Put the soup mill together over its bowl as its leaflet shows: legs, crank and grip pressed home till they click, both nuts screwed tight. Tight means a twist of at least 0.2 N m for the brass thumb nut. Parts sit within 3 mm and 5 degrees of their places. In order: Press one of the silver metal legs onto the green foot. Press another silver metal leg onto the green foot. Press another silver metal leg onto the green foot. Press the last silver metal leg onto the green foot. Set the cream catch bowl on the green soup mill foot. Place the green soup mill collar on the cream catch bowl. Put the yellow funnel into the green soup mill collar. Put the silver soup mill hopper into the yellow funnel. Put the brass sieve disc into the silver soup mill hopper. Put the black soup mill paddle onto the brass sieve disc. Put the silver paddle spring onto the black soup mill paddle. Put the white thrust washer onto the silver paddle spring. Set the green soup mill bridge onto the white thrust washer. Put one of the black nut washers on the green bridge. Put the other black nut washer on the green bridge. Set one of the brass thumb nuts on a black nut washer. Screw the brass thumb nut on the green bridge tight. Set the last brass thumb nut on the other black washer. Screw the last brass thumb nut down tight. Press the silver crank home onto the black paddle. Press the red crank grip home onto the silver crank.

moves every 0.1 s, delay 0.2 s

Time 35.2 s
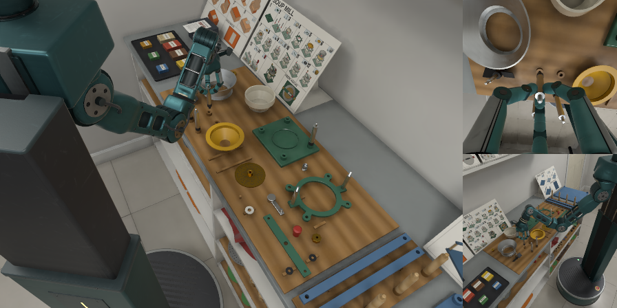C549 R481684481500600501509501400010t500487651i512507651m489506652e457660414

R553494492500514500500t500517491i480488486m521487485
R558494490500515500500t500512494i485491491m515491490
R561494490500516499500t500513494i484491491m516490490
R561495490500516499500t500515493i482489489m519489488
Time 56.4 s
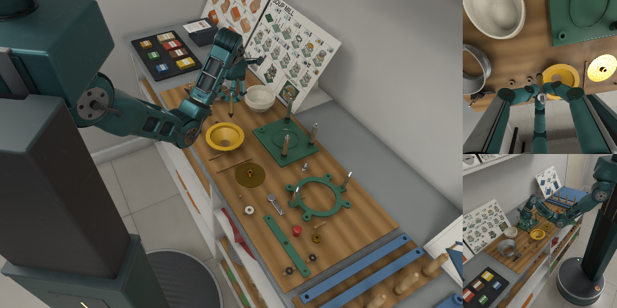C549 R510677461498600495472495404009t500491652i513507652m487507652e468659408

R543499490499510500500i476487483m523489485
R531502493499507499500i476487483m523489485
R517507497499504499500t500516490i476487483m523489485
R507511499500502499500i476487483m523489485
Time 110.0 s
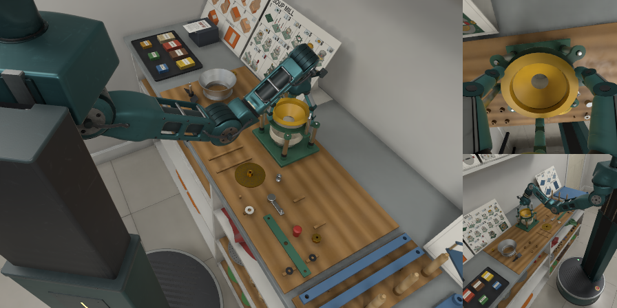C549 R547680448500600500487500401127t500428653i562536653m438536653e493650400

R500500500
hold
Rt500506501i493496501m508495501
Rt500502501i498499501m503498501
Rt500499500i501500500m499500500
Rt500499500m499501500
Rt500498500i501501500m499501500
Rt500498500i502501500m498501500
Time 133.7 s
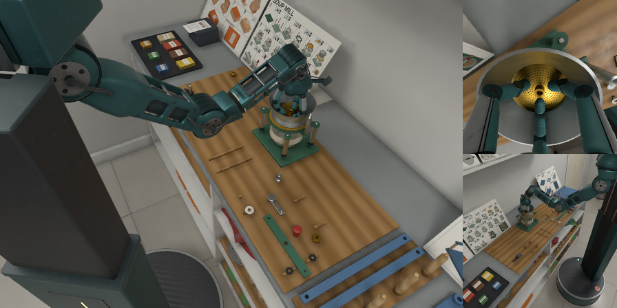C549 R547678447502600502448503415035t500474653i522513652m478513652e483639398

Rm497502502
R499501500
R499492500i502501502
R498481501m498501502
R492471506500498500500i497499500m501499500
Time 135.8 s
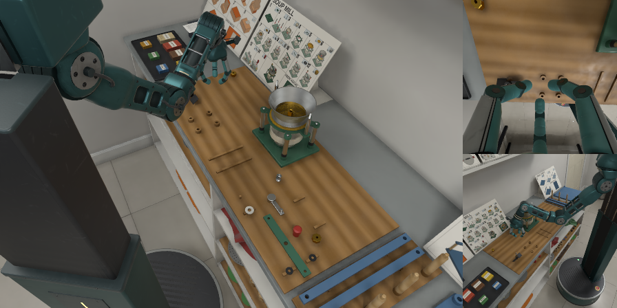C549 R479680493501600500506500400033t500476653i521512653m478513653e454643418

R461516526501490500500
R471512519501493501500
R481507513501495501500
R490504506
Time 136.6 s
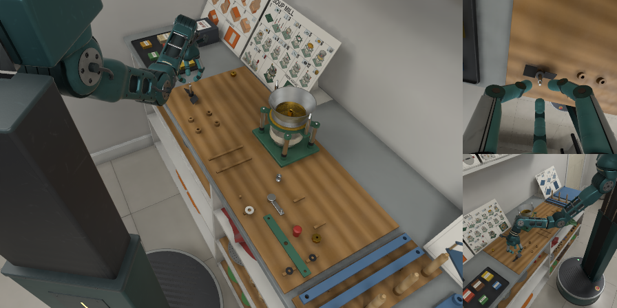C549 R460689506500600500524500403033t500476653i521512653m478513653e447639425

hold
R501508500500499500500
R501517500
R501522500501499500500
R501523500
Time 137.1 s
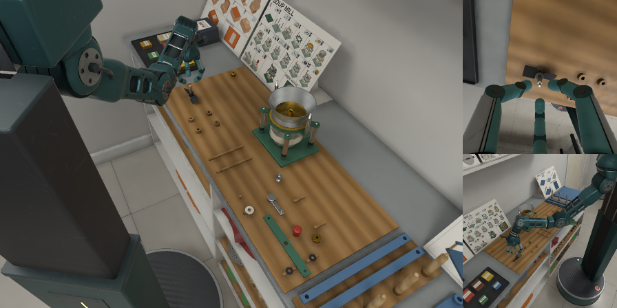C549 R460692506500600500525500403033t500476653i521512653m478513653e447639425

R501519500
R500514500500500500500
R500507500
hold
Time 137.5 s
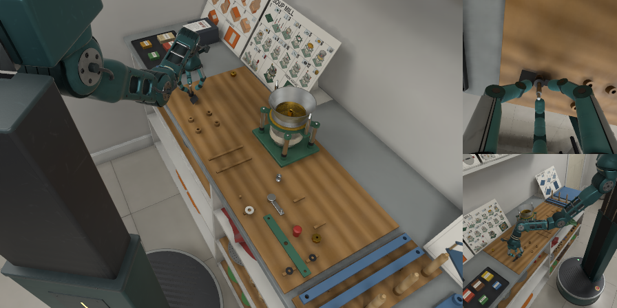C549 R460700506500600501525501403033t500476653i521512653m478513653e447639425

hold
Rt500503500i497498500m503498500
Rt500505500i495497500m505497500
Rt500505500i495497500
Rt500505500i495497500m505497500
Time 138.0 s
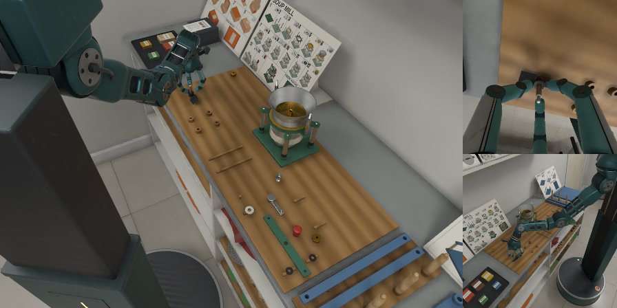C549 R460701506500600501525501403025t500479653i518511653m482511653e447639425

Rt500505500i495497500m505497500
Rt500505500i495497500m505497500
Rt500505500i495497500m505497500
Rt500505500i494497500m505497500
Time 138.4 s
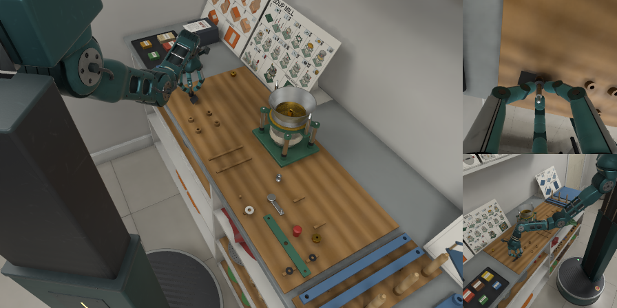C549 R460701506500600501525501403014t500485653i513508653m486508653e447639425

Rt500505500i494497500m505497500
Rt500501499i494497499m501499499
Rt500510495i487493492m513492492
Rt500519489i477487482m524486482
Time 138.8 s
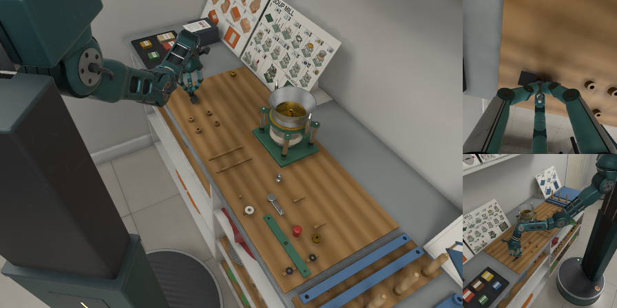C549 R460701506500600501525501403007t500488653i509505654m489506654e447639425

Rt500519488i477487481m525486482
Rt500518489
Ri478487483m523486483
hold
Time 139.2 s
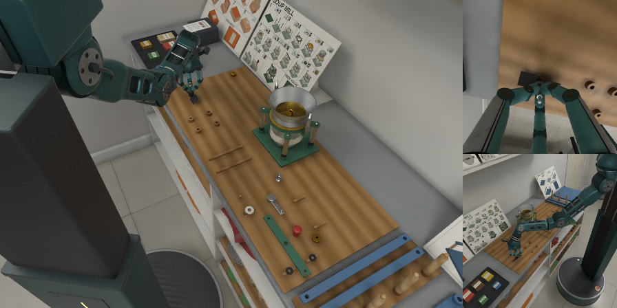C549 R460701506500600501525501403004t500490652i508504652m490505652e447639425

hold
R500492500
R500483500
R501477499
R505475497
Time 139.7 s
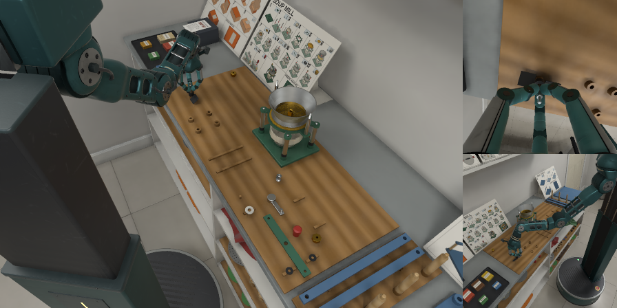C549 R460699506500600501525501403004t500490652i508504652m491505652e447640424

R515475490t500519489i476486482m525485482
R527476483t500521487i474485479m527484479
R538475475t500524485i471483475m530482475
R545471471499500501500t500525484i470483474m531481474
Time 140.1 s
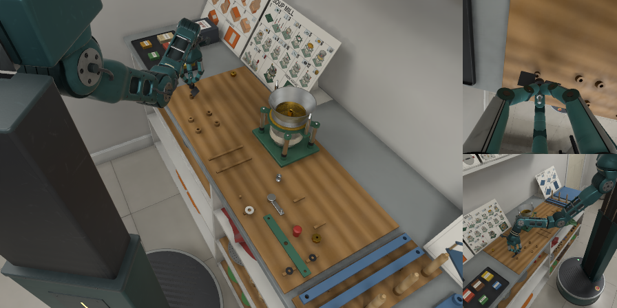C549 R464688503501600501525501403003t500490652i508504652m491505652e450641422

R550470468
R551470467499501501500
R551470467
R551470468
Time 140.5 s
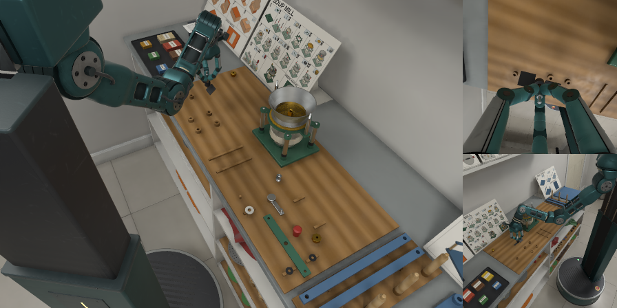C549 R484676490500600501525501403003t500490652i508504652m491505652e460641417

R551470468
R551470467
R551470467499501500500
R551471467
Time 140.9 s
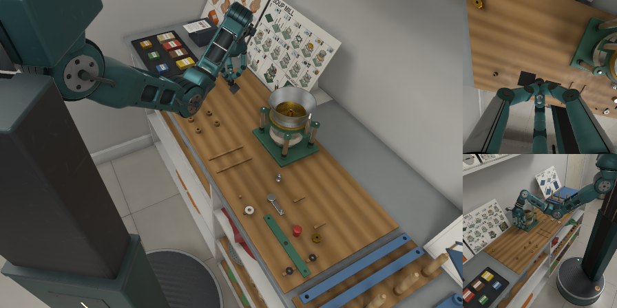C549 R505664476499600501524501403003t500490652i508504652m491505652e474636413

R552473467
R552477467
R550487467499501500500t500519488i475486481m525484481
R547499469t500517490i478487484m522486484
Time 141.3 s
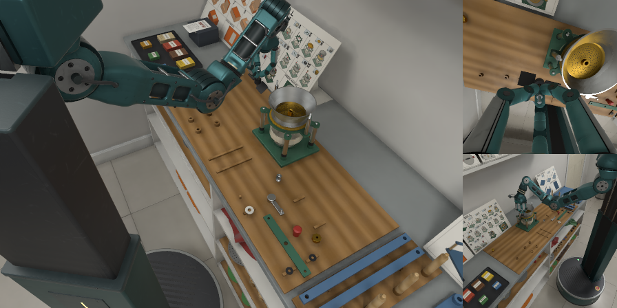C549 R529651460499600500523500403003t500490652i508504652m491505652e488626408

R539512475t500519489i476486482m524485482
R530521481t500521487i474485479m527483479
R517523489t500524484i471483475m529482475
R506519496t500525484i470483474m530481474
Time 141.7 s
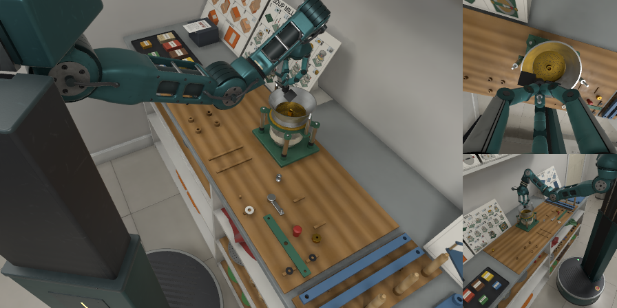C549 R546655448498600499523500403003t500490652i508504652m491505652e497620402

R500511500m530481474
R499504500t500519488i476486481m525484481
Rt500517490i478487484m522486484
R500500500m522485484
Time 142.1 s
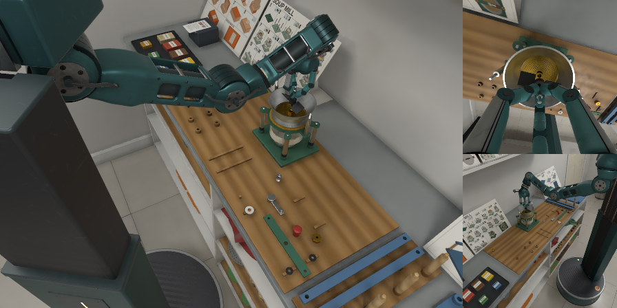C549 R548660447499600499522499403003t500490652i508504652m491505652e497621401

R500501500m522485483
R500507500m522485483
R499513500500500499500m522485483
R499514500m522485483
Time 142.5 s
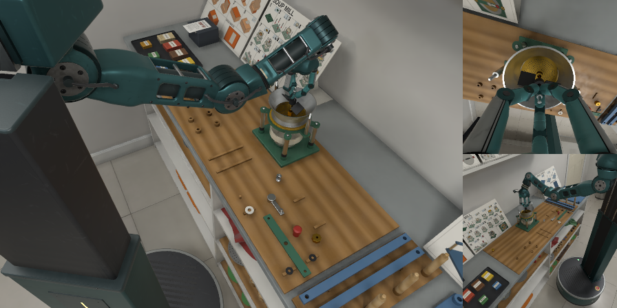C549 R548662447499600499523499403003t500490652i508504652m491505652e497621401

R499512500m522485483
R500512500m522485483
R501510500m522485483
R500506500m522485483
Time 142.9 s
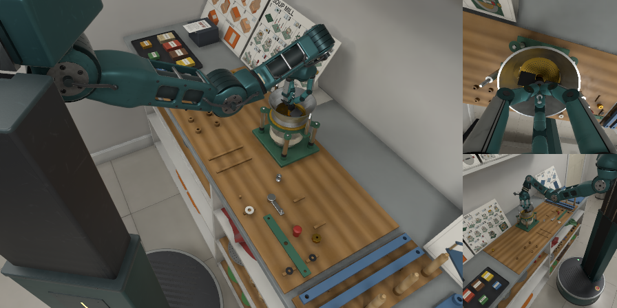C549 R548667447500600499522499403003t500490652i508504652m491505652e495624400

R500502500m522485483
Rt500520488i475485480m525483480
Rt500523486i472484477m528482477
Rt500518489i477487483m523485483
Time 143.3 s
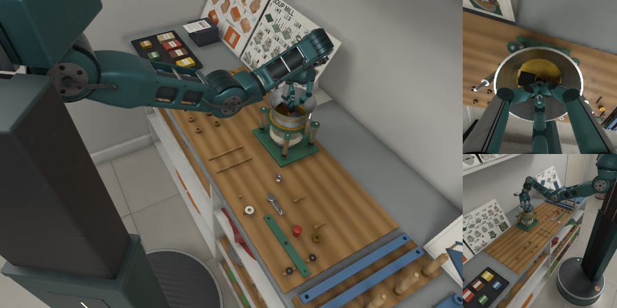C549 R548668447500600499522499403003t500490652i508504652m491505652e495624400

Rt500506497i492495495m508495495
Rt500499500i501500500m499500500
Rt500499500i501501500m499501500
Rt500498500i501501500m499501500
Rt500498500i502501500m499501500
Rt500494500i506503500m496503500
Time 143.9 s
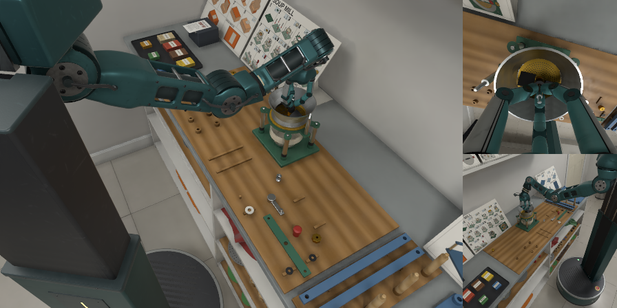C549 R548668447500600499522499403008t500488652i510506653m489506653e495624400

Rt500489500i511506500m491505500
Rt500491500m491505500
hold
hold
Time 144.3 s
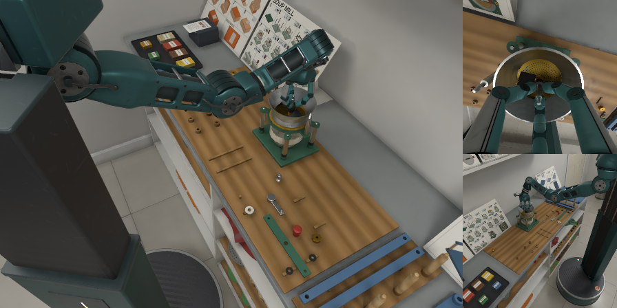C549 R548669447500600499522499403024t500479652i517510653m483510653e495624400

hold
hold
hold
R500490500
R500481499500501500500
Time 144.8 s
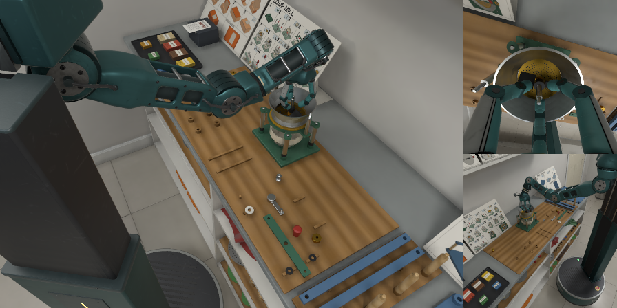C549 R548669447500600499522499403032t500476652i521512653m479512653e495624400

R499475495500504500500
R497476488500509500500
R494484477500516500500
R493494468500522500500
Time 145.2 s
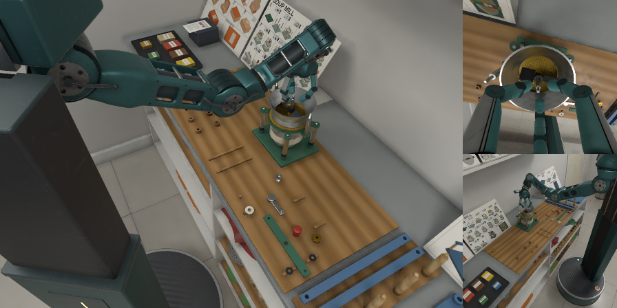C549 R548660445500600499516499401032t500476652i521512653m479512653e495624399

R492504463500526501500
R491510460500528501500
R491515460500528500500
R491518461500528500500
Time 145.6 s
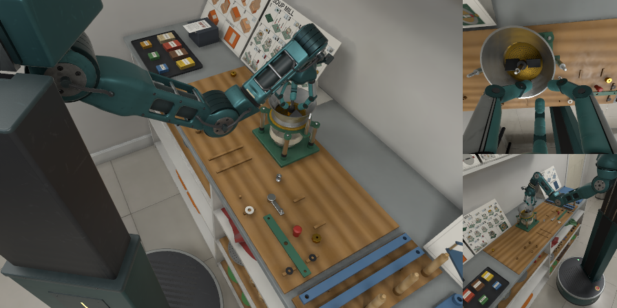C549 R544660430500600500480500402032t500476652i521512653m479512653e489637391

R492527465500525500500
R493538468499522500500
R494549470499521500500
R494555472499520500500
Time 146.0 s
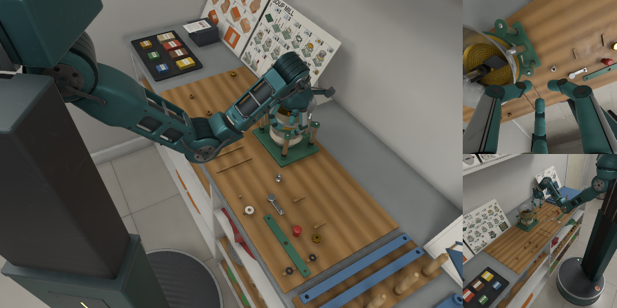C549 R541671415500600501446501416032t500476652i521512653m479512653e478649382

R495553479499515500500
R496547487500509500500
R499535494500504499500
R500524498
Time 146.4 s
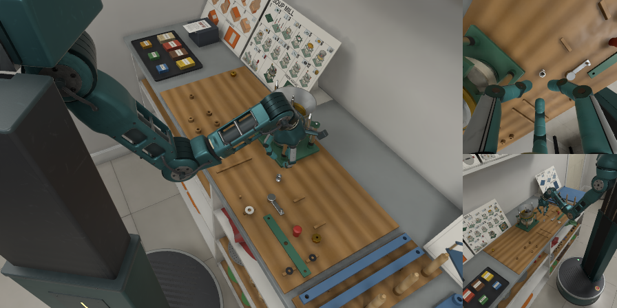C549 R538695406499600501428500431032t500476652i521512653m479512653e466657376

R500512500
hold
R500500501
hold
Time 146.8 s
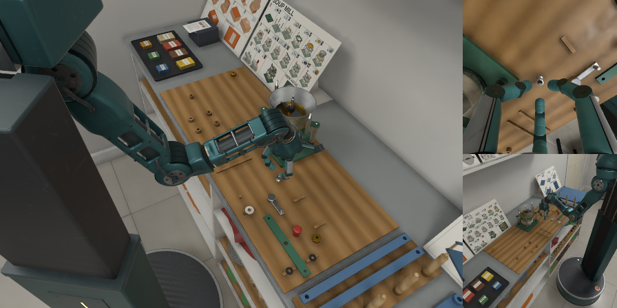C549 R538699406500600500428500431032t500476652i521512653m479512653e464658375

R499501500
R499507500500501500500
R499514501500502500500
R499519501
R499520500
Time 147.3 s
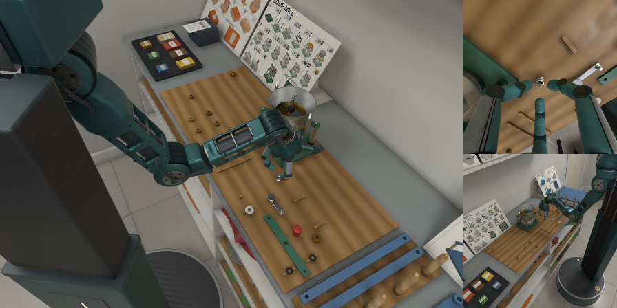C549 R538702406500600500427500432032t500476652i521512653m479512653e463658375

R499517500
R500512500
hold
R500502500
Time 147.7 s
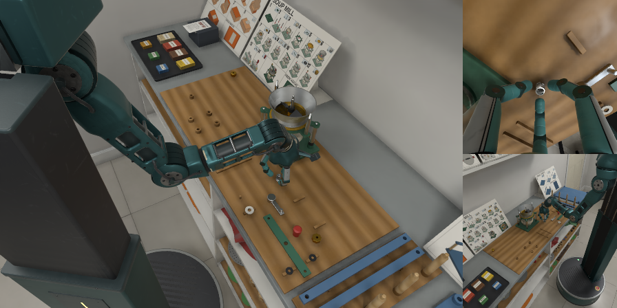C549 R538709406500600500426500432032t500476652i521512653m479512653e462659375

R500500500
hold
Rt500502500i497498500m503498500
Rt500508500i492495500m508496500
Rt500507500i494497499m506497499
Rt500504498i494497497m506497497
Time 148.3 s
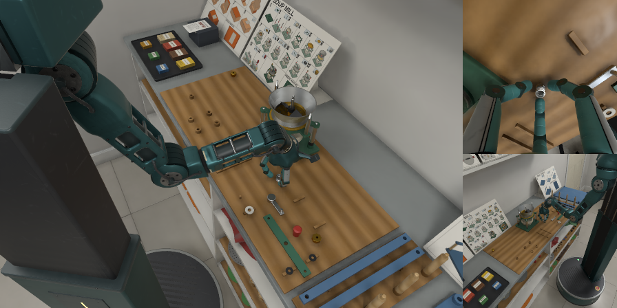C549 R538710406500600500426500432029t500477652i520511653m480511653e462659375

Rt500501500i498499500m502499500
Rt500503501i497498501m503499501
hold
Rt500499500i499499500m501499500
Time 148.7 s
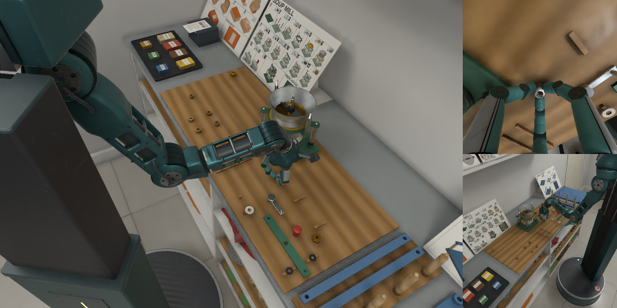C549 R538710406500600500426500432016t500483652i514508652m486508652e462659375

Rt500503498i495497497m504498497
Rt500506496i491495494m508495495
Rt500507497i492495495
R500499500i493496496
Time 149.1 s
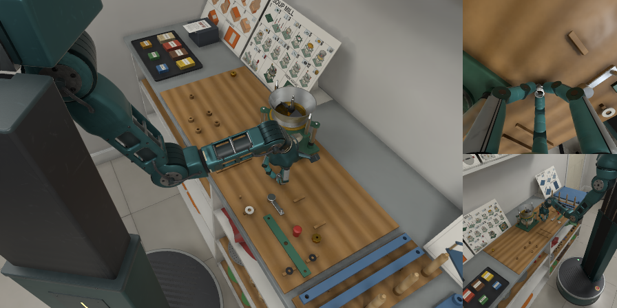C549 R538710406500600500426500432014t500484652i512507652m487507652e462659375

R500492500
R500484500
R500478500
R500475500
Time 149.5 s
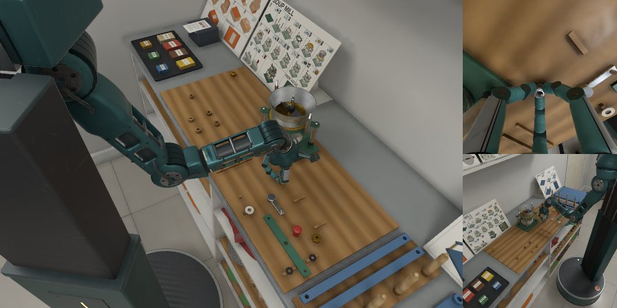C549 R538708406500600500426500432013t500485652i512507652m487507652e462659375

R501466502
R502456506500499500500
R503448516500497501500
R505443525500495501500
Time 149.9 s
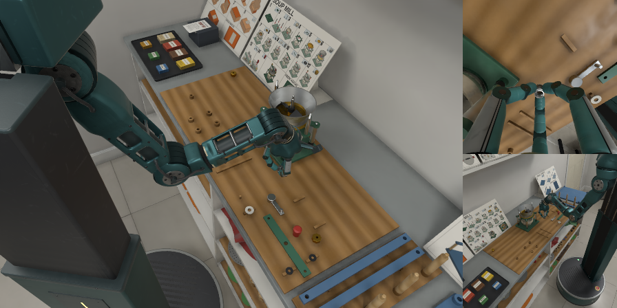C549 R538695406501600500426501432013t500485652i512507652m487507652e466657376

R507441532499494501500
R508443536499493500500
R509448542500492500500
R510456547500491501500
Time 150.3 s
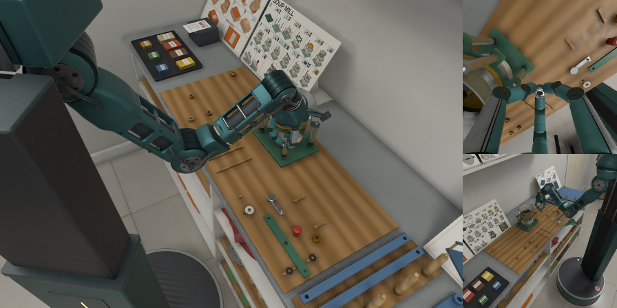C549 R541668419501600500433500426013t500485652i512507652m487507652e479648385

R510465550500490501500
R510474548501491500500
R508482539501493499500
R506490528501495499500m506496497
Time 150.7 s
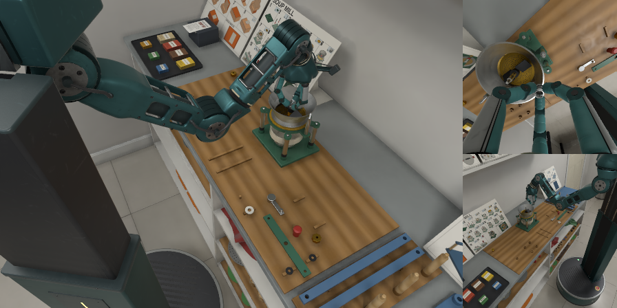C549 R546653439500600500443499418013t500485652i512507652m488507652e489633398

R503501515501497500500
R501509506
R500509501500499500500
hold
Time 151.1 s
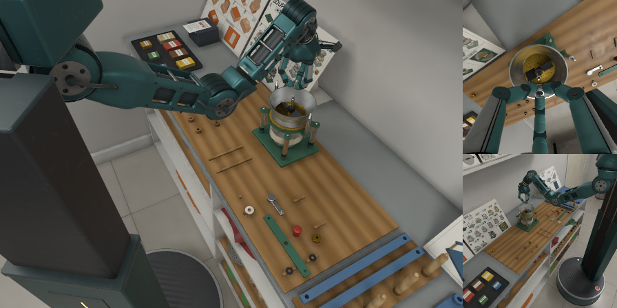C549 R547651447500600500447500415013t500485652i512507652m487507652e490629402

hold
hold
R500507499501500499500
R500515499
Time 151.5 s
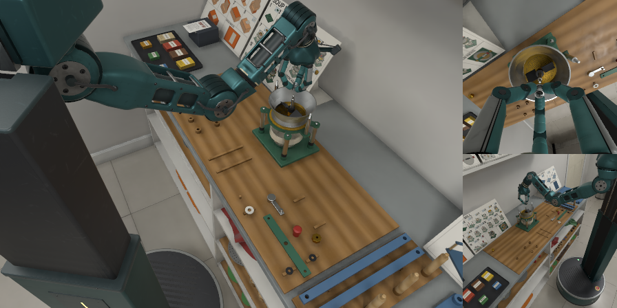C549 R547653448500600500448500415013t500485652i512507652m487507652e490629402

R500519499
R500518500
R500520500
R500522500
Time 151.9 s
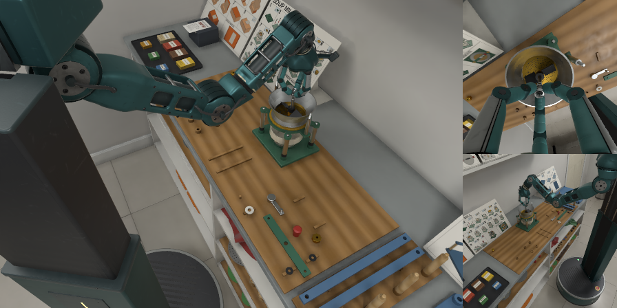C549 R548661447501600501448501414013t500485652i512507652m487507652e488632401

R500522500
R500520499
R500511499t500506497i494495496m505496497
R500503500i494495496m505496497
